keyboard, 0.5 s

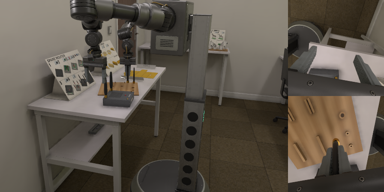R -106 463 1745, 0 100 1, 100 0 -3, 11. L -238 360 1220, 0 100 -1, -96 0 28, 80. Base. Camera 596, 1 34 94, 100 -2 0

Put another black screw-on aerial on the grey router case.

R> d26 r9 s125 e4 x11
